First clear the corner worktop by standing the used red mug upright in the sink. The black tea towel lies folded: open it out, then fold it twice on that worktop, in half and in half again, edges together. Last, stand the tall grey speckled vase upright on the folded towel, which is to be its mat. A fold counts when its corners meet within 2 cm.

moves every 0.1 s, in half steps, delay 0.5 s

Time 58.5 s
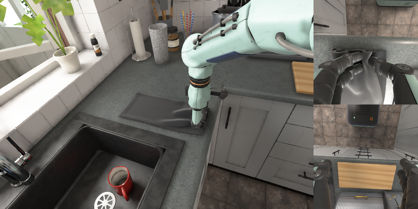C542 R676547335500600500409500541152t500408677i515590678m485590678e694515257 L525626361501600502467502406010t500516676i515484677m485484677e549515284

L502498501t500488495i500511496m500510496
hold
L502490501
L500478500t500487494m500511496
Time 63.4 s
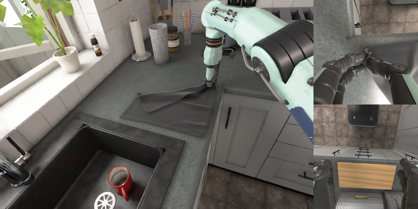C542 R676547335500600500409500541152t500408677i515590678m485590678e694515257 L547622413500600500461500408000t500511676i515490678m485490678e558547325

L502502504
hold
hold
hold
L500498500t500493497i500505498m500505498
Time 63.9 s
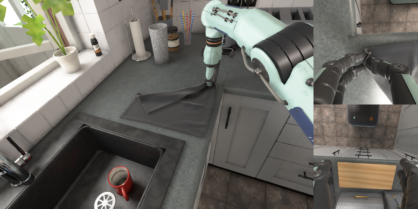C542 R676547335500600500409500541152t500408677i515590678m485590678e694515257 L548623415500600500461500408000t500511676i515490678m485490678e559549327

L500496500t500507500i500493500m500492500
L500494500t500522501i500479501m500479501
L498492499t500526501i500475501m500475501
L489474495
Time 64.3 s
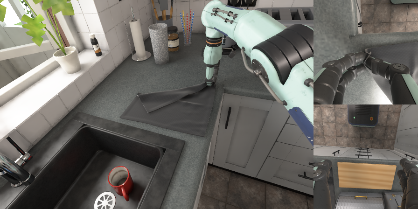C542 R676547335500600500409500541152t500408677i515590678m485590678e694515257 L548623415500600500461500408000t500511676i515490678m485490678e559549327

L475458490
L451450480500492503500
L426458469501480506500
L411476463501472508500
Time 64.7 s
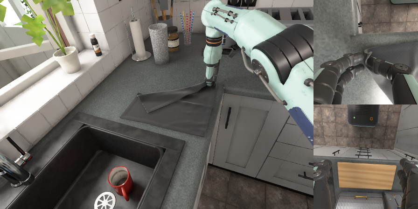C542 R676547335500600500409500541152t500408677i515590678m485590678e694515257 L548622415500600500461500408025t500524677i515477678m485477678e559549327

L407494461501466508500
L407502461501464508500
L407502461503464510500
L406502460502464511500
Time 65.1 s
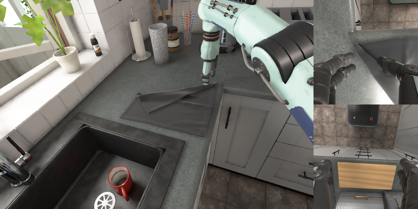C542 R676547335500600500409500541152t500408677i515590678m485590678e694515257 L540614413498600501465500406051t500537677i515464679m485464678e557545324

L405502461503464510500e470500481
L406504463503464510500e467504484
L405504461502464511500
L409502462502466511500
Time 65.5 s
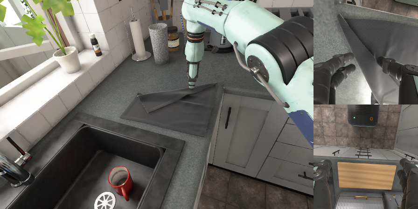C542 R676547335500600500409500541152t500408677i515590678m485590678e694515257 L521613405492600501488500401051t500538677i515464678m485464678e550542318

L412502464503466510500
L427502472501472508500
L445502478501478506500
L472502487
